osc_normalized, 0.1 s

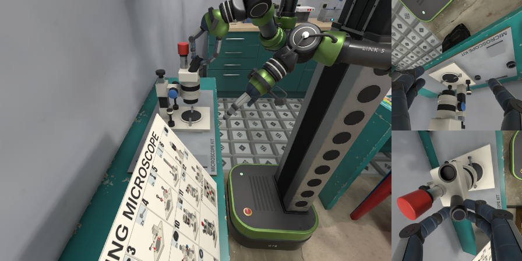R 427 27 1078, 46 2 -89, -87 18 -45, 22, tips 0 -19 145, 12 20 146, -12 20 146. L 293 167 962, 39 -31 -87, 63 77 0, 109, tips 0 64 145, 12 -63 147, -12 -63 147. Base. Camera 394 696 1279, 6 -78 -62, -100 -6 -2

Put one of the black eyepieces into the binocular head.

[0.000, 0.000, 0.000, 0.000, 0.000, 0.000, 0.60, 0.000, -0.009, 0.001, 0.000, 0.010, 0.001, 0.000, 0.010, 0.001, 0.000, 0.000, 0.000, 0.000, 0.000, 0.000, -0.74, 0.000, 0.000, 0.000, 0.000, 0.000, 0.000, 0.000, 0.000, 0.000, 0.000, 0.000, 0.000]
